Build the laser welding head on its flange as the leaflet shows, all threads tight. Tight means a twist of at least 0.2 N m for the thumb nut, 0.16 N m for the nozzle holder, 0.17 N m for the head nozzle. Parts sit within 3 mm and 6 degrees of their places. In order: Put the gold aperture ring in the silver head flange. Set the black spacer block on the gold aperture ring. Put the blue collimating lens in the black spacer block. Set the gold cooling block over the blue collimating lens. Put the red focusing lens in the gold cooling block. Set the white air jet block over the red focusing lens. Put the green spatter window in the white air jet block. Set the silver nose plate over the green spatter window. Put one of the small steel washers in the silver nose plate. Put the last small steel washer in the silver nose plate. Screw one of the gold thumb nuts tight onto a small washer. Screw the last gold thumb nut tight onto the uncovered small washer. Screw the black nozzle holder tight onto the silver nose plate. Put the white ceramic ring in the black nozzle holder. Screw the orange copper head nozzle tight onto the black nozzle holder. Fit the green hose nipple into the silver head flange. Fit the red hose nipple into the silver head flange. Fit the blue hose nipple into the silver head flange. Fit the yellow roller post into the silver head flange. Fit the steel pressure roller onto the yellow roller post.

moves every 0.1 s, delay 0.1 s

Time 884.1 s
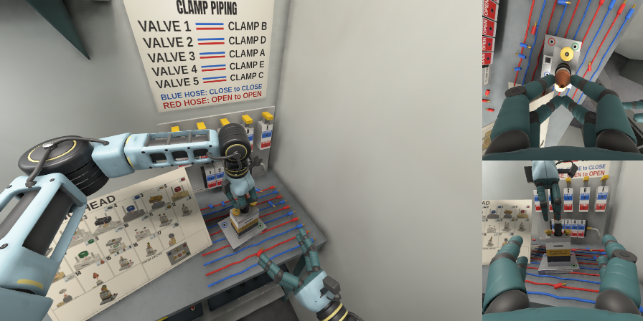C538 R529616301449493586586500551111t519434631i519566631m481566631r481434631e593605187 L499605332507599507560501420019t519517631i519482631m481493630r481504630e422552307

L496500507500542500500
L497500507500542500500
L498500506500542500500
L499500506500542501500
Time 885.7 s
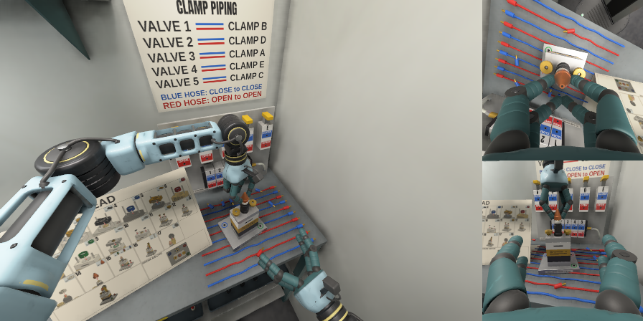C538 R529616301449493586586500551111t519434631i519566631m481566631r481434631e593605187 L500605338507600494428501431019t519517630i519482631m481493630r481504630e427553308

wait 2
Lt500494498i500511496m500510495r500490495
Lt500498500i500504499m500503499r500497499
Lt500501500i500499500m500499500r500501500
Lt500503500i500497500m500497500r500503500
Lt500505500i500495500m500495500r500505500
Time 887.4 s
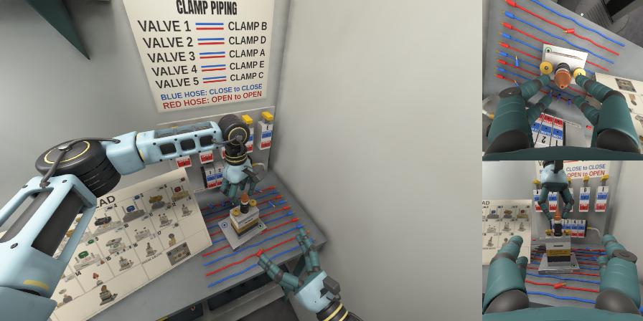C538 R529616301449493586586500551111t519434631i519566631m481566631r481434631e593605187 L500606338507600494429501430035t519526631i519474631m481475631r481525631e427553308

L497499495498473502500
L496499494498462502500
L496499491497449503500
L496499489497438504500
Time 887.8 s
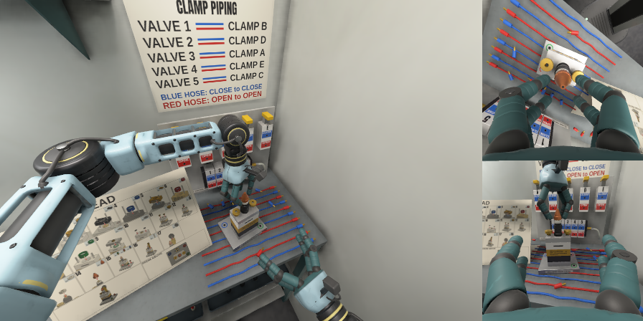C538 R529616301449493586586500551111t519434631i519566631m481566631r481434631e593605187 L499605337507600494458498409035t519526631i519474631m481475631r481525631e426553308

L497499488496431504500
L499499487496428504500
L502499487496428504500
L504499488497427504500
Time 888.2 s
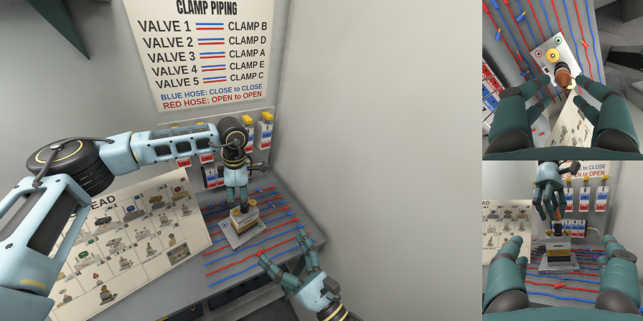C538 R529616301449493586586500551111t519434631i519566631m481566631r481434631e593605187 L498605334506600495522494403035t519526631i519474631m481475631r481525631e425552307

L507499489497427504500
L508499491497427503500
L510499492497427503500
L511499494498427503500e511492502
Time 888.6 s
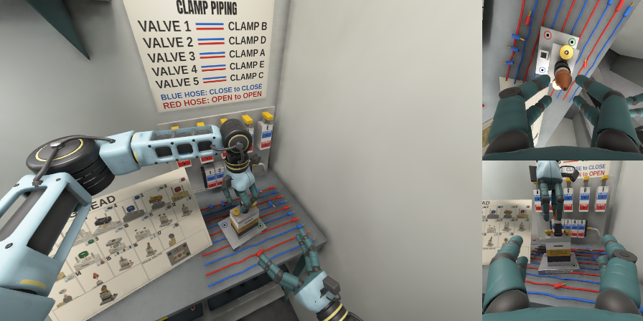C538 R529616301449493586586500551111t519434631i519566631m481566631r481434631e593605187 L501605330506600497589493456035t519526631i519474631m481475631r481525631e426551308

L512500497498426503500
L512500499498426503500
L511500502498426503500
L510500504498427503500
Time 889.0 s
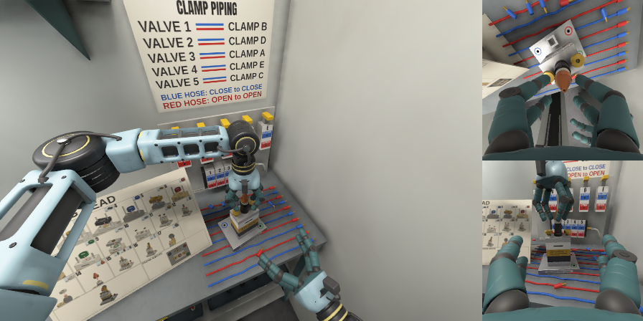C538 R529616301449493586586500551111t519434631i519566631m481566631r481434631e593605187 L505605330504600498597496524035t519526631i519474631m481475631r481525631e430549308

L509500507499427502500
L508500508499427502500
L506500509500427502500e511493501
L503500510499427502500
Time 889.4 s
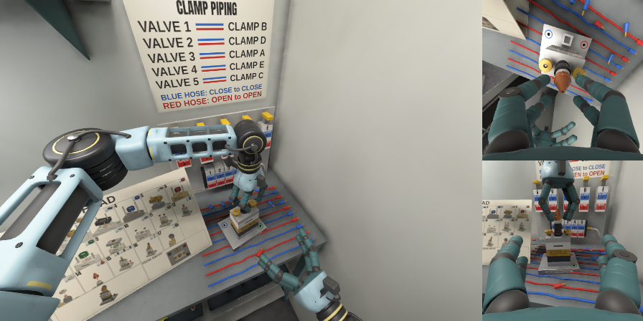C538 R529616301449493586586500551111t519434631i519566631m481566631r481434631e593605187 L508606332503600499552499586035t519526631i519474631m481475631r481525631e434548309

L501500511500426502500
L499500511500426502500
L497500510500426502500
L494499510500427501500
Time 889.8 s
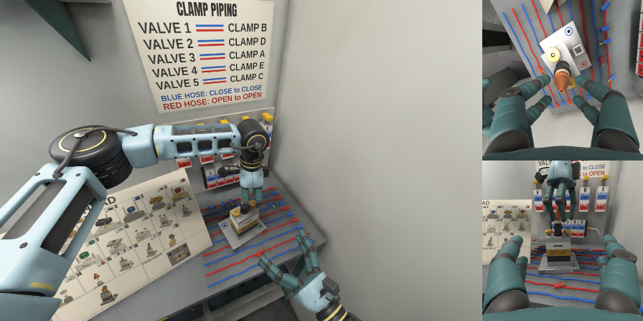C538 R529617301449493586586500551111t519434631i519566631m481566631r481434631e593605187 L508607337500600500466500594035t519526631i519474631m481475631r481525631e436547309

L492499508500427501500
L490499507501428501500e498493498
L490499505501434501500
L491499504501442501500
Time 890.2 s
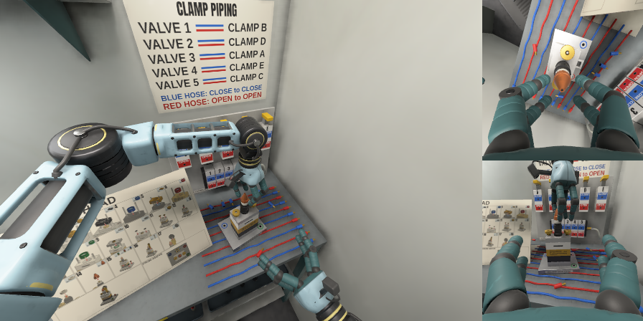C538 R529617301449493586586500551111t519434631i519566631m481566631r481434631e593605187 L506606339499600500414499551035t519526631i519474631m481475631r481525631e436544308

L492499502501454500500
L494499501500465500500
L496500499500478500500
L498500499
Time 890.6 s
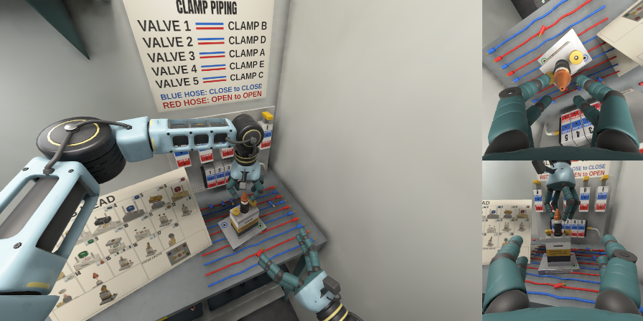C538 R529616301449493586586500551111t519434631i519566631m481566631r481434631e593605187 L503605340499600500400499504035t519526631i519474631m481475631r481525631e434543308

hold
hold
hold
hold
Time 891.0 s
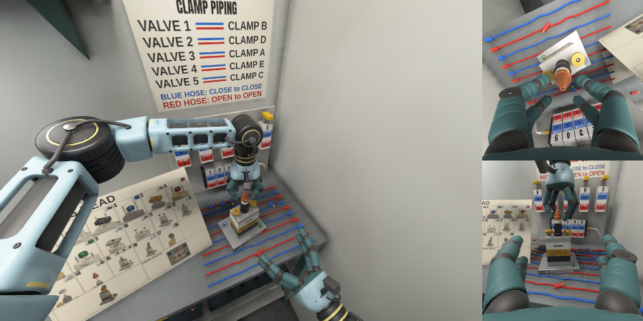C538 R529616301449493586586500551111t519434631i519566631m481566631r481434631e593605187 L503605340499600500400499497035t519526631i519475631m481475631r481525631e434543308

Lt500496500i500506500m500505500r500495500
L499499498
Lt500496500i500506500r500495500
Lt500496500i500506500m500505500r500495500
Lt500496500i500506500m500504500r500495500
